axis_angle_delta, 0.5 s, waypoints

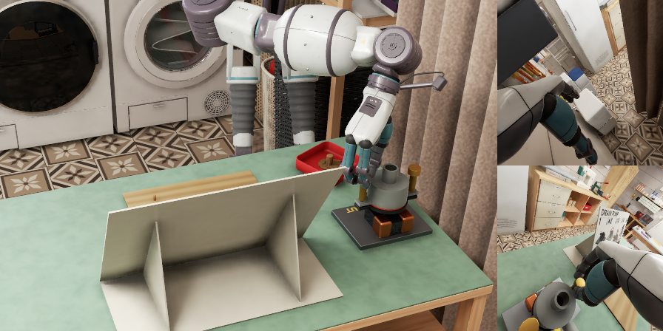R 880 47 142, 0 2 -100, 69 -73 -1, 16, tips 21 40 153, 34 76 154, 8 76 154. L 572 776 198, 0 0 -100, -100 0 0, 119, tips 21 13 152, 30 -130 154, 6 -130 154. Camera 2231 -368 1035, -84 11 -53, 12 99 2

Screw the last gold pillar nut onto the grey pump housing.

right position: 0.0 -0.1 0.2; rotation: -0.04 0.01 1.00 26.5; gripper: 2.0; thumb: 0.0 -0.2 0.0; index: 0.0 0.2 0.0; middle: 0.0 0.2 0.0
left position: 0.0 0.0 0.1; rotation: -0.74 -0.65 -0.18 0.1
